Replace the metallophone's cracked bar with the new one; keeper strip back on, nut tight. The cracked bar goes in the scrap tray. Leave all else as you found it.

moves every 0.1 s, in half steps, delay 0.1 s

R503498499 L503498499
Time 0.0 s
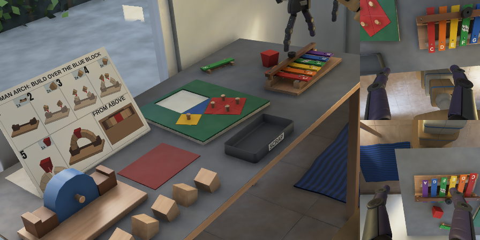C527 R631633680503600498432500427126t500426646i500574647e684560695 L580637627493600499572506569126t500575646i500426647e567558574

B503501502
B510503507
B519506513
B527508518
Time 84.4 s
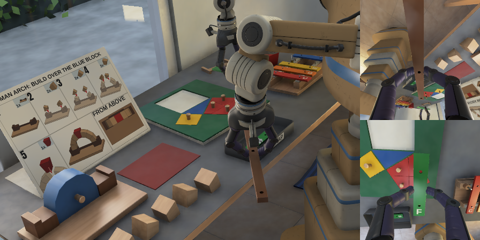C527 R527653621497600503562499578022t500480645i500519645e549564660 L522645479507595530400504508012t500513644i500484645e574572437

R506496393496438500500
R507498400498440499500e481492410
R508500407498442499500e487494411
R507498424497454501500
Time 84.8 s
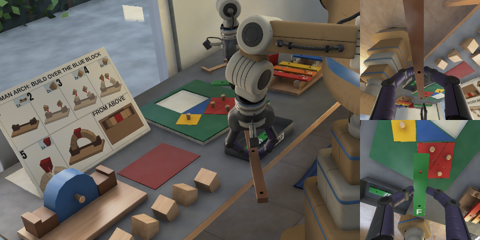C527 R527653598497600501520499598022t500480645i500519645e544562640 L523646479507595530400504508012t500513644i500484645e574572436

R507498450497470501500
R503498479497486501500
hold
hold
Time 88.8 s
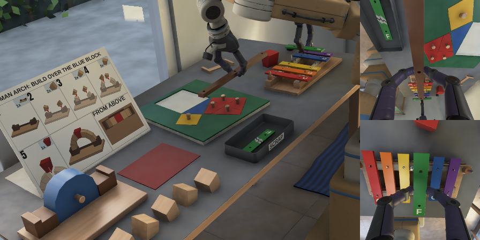C527 R597662677498600502563500577022t500480645i500519645e636568702 L524646594524595519428504569013t500513644i500484645e537572529

hold
hold
hold
hold
hold
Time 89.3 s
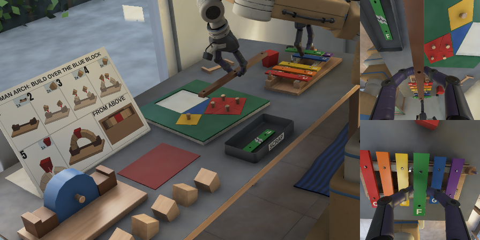C527 R597663677497600502563500577022t500480645i500519645e636569702 L524645594524595519428504569013t500513644i500484645e537572529

R505496502
R507498505
hold
hold
R503498499
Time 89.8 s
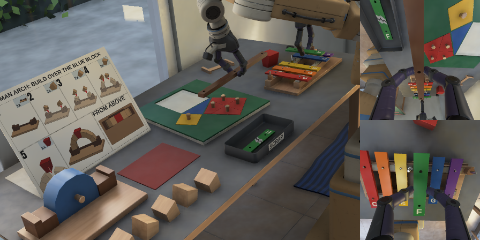C527 R598663677497600502564500577022t500480645i500519645e636569703 L524645594524595519428504569013t500513644i500484645e537572529

R502510496499502502500
R501522494
R501526494
R502526496
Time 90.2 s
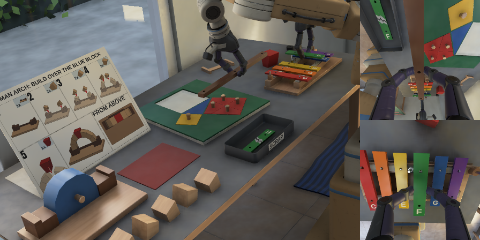C527 R598667676497600502564501577022t500480645i500519645e635570703 L524645594524595519428504569013t500513644i500484645e537572529

R503514499
hold
hold
hold
R504498502
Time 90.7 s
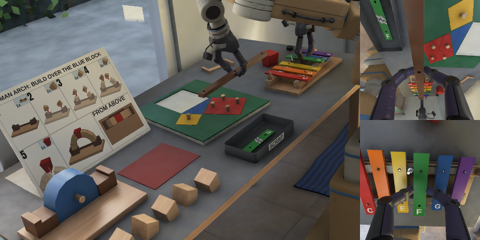C527 R597669676497600502564501577022t500480645i500519645e634573703 L524645594524595519428504569013t500513644i500484645e537572529

R505500504
hold
hold
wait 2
R503498499500498500500
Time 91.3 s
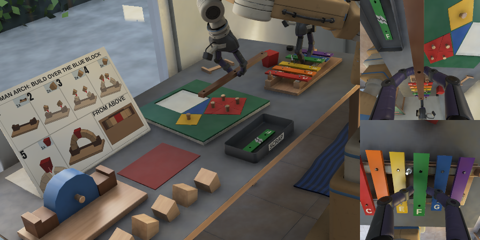C527 R598670677497600502564501577022t500480645i500519645e634573703 L524645594524595519428504569013t500513644i500484645e537572529

R503504499
R503508499
hold
hold
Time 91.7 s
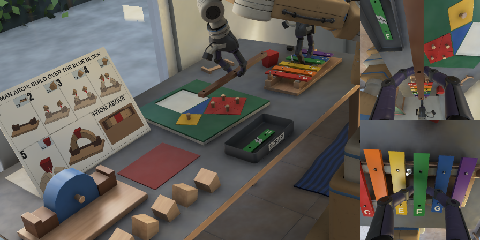C527 R598671676497600502564501577022t500480645i500519645e634574703 L524646594524595519428504569013t500513644i500484645e537572529

hold
R504504500
R504508500t500514495i500480493
R504506500t500505498i500493498
Rt500499500i500501500
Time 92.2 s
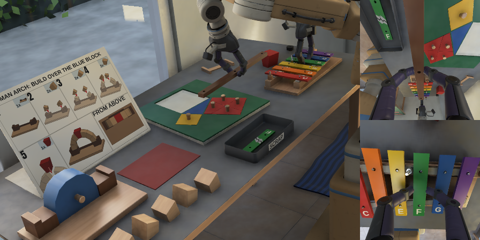C527 R598672676497600502564501577022t500480645i500519646e633575703 L524645594524595519428504569013t500513644i500484645e537572529

R505500502t500498500i500503500
R504494502t500500499i500501500
R504478502t500498500i500504501
R505456502t500497500i500506501
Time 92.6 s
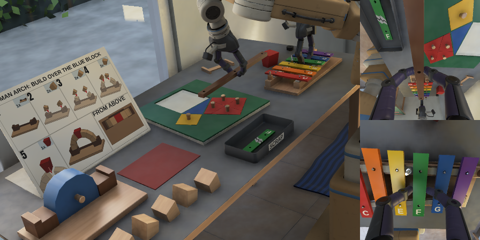C527 R598671676497600502563500577026t500478645i500520646e633575703 L524646594524595519428505569013t500513644i500484645e537572529

R504432511t500496500i500505500
R502424525500498500500t500496500i500505500
R500444555500494500500
R499472581500492500500t500497501i500503501 L505496504
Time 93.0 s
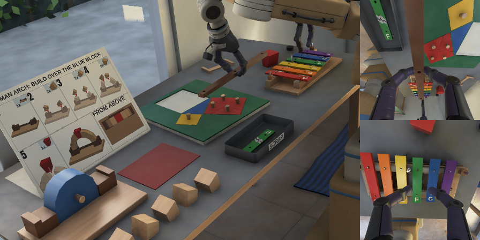C527 R598658681496600502562501578036t500473645i500526646e639567704 L524645594524595519428504569013t500513644i500484645e537572529

R497490595500492500500e526494520 L513498519
R498496600500490500500t500498500i500503500 L526500536
R499498600502490501500 L540502557
R498500598502492501500t500498500i500502500 L552502575
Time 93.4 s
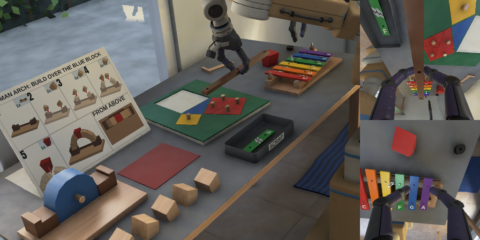C527 R597656702496600501557501582041t500471646i500528647e645565709 L528646599524595519428505569013t500513644i500484645e537572531

R498500598502492501500e499528517 L562502582
R500500598502490501500t500498500i500501500e496534518 L568504585500500500500
R504504596502490501500t500499500i500501500e492536514 L567504582
R504514589502490501500 L563502580
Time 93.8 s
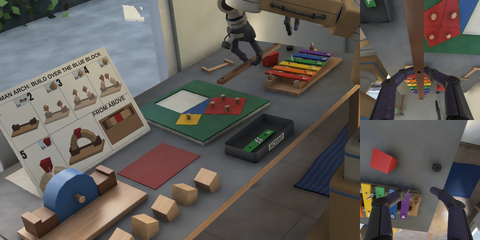C527 R596656723496600501551501586044t500469646i500530647e647569714 L541647618524595518428505569013t500513644i500484645e535571544

R503544567502490501500 L563504580501502498500
R500570539502488501500e479564508 L562506582
R503568519 L561506584500500500500
R504546506502496501500 L560504581e527500588
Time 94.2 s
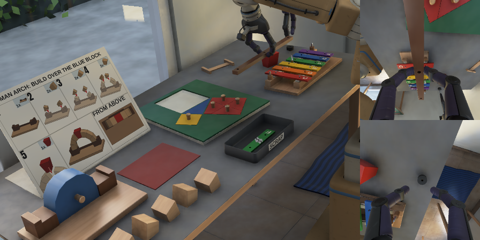C527 R596669737496600500544501590045t500469646i500530647e644582716 L555650638525595517429506570013t500513644i500484645e537571567

R503522499 L562502578e533498584
L561502575
L558504576
L557508578
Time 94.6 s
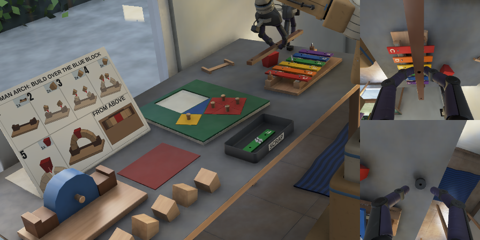C527 R596672737496600501543501590045t500469646i500530647e644583717 L567651654525595517429506570013t500513644i500484645e543571581

L556510577500502500500
L556518575
L549538568
L534558552
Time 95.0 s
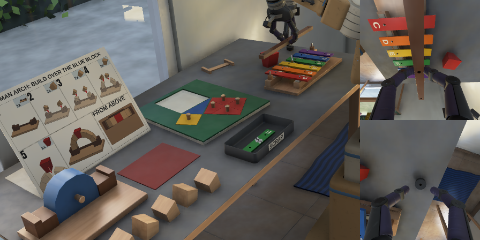C527 R596673737496600501543501590045t500469646i500530647e644583717 L580656673525596515429507570013t500513644i500484645e559576603

L518556528
L507542505
L500522496
hold
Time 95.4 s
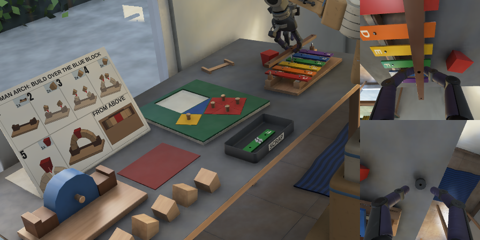C527 R596673737496600501543501590045t500469646i500530647e644583717 L583666677525595516429507570013t500513644i500484645e562582607

hold
L500498496
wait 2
R502496495
L499498493
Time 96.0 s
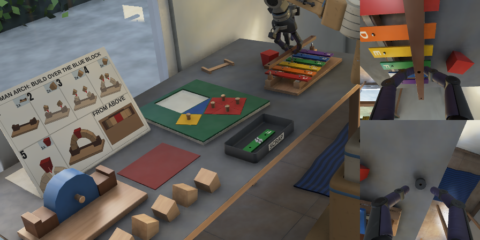C527 R596672737496600501543501590045t500469646i500530647e644583717 L583666677525595516429507570013t500513644i500484645e561583607

R502496495
hold
hold
L503502499
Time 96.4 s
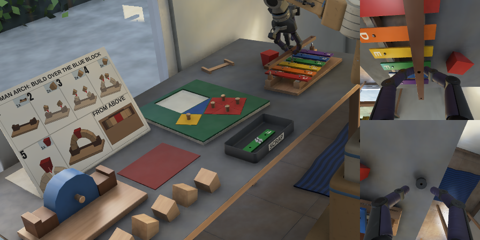C527 R596672737496600501543501590045t500469646i500530647e644583717 L582666677525595516429506570013t500513644i500484645e561583607

L506506501
hold
hold
hold
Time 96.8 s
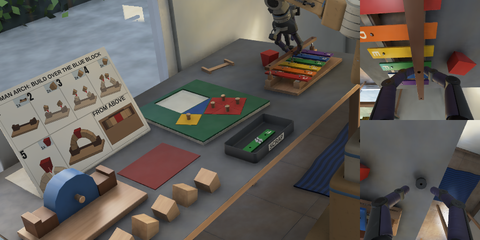C527 R596672737496600501543501590045t500469646i500530647e644583717 L583668677525595516429507570013t500513644i500484645e562584607

L501500498
L503502499501498498500
L503506497
L502508496500500500500
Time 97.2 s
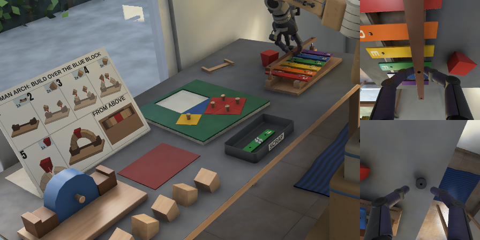C527 R596672737496600501543501590045t500469646i500530647e644583717 L583669677526595517429507570012t500513644i500484645e561585607

hold
hold
L502496496
hold
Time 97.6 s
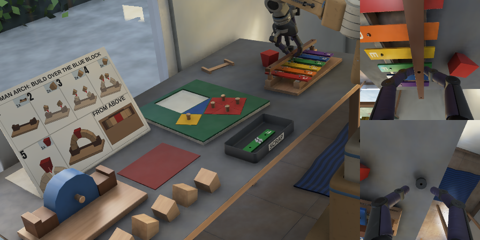C527 R596672737496600501543501590045t500469646i500530647e644583717 L583670677525595516429507570013t500513644i500484645e562585608

hold
hold
hold
L503496497
hold
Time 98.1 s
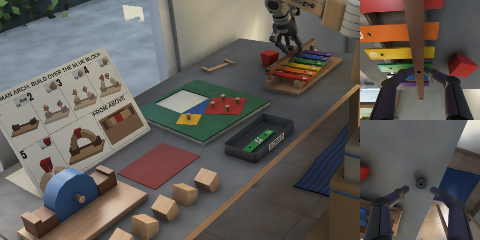C527 R596672737496600501543501590045t500469646i500530647e644583717 L583670677525595516429507570013t500513644i500484645e562585608

hold
R501514503501498498500
R499532506t500501500i500499500 L503500497
R498534504 L502510496
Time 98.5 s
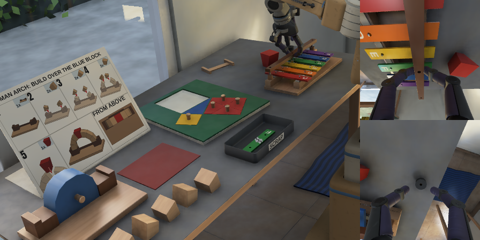C527 R596674737496600501543501590045t500469646i500530647e643584716 L584669677525595516429507570013t500513644i500484645e562585608

R502528501 L502518496
R503516499 L502514496
hold
hold
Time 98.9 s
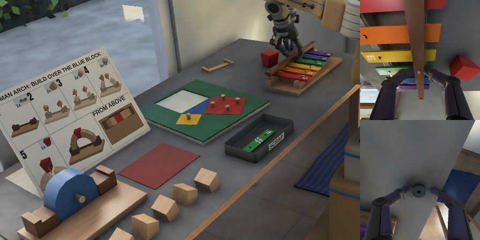C527 R596681739497600501542501591043t500470646i500530646e641589716 L584673677525595516429507570013t500513644i500484645e561587608

hold
R503496493t500502500i500497500 L503504497t500473485i500544468
R503496488502502501500t500507499i500489498 L503508499t500481491i500534481
Rt500514496i500480494 L503506499t500493497i500513495
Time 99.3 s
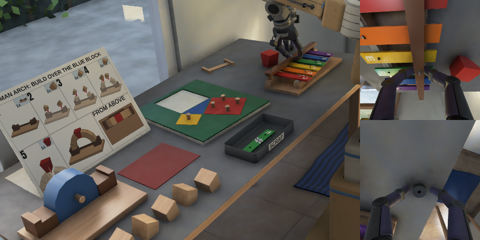C527 R596681738496600502543500590038t500472646i500527646e642589716 L584674677525595516429507570013t500514644i500484645e562588608

Rt500520493i500472489 Lt500501500i500499500
Rt500502501i500499502 Lt500503500i500497500
Rt500502500i500497500 Lt500504500i500496500
Rt500510498i500486496 Lt500512501i500490501
